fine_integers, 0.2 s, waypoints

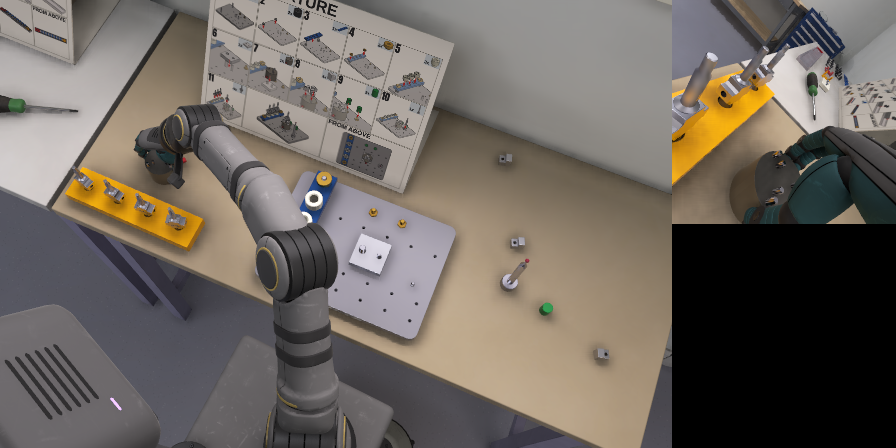R 379 463 34, 0 0 -100, 0 100 0, 51, tips 19 8 104, 17 73 105, 3 70 105. Base. Camera 9 -63 1126, 34 16 -93, 44 -90 1
37856,46251,3439,-3,-31394,-12,5072,1914,820,10405,1739,7304,10491,282,7000,10515,0,0,0

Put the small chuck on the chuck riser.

37857,46235,4254,-5,-31392,-14,3598,1796,2910,9981,1699,6366,10447,396,5411,10124,7,7,1
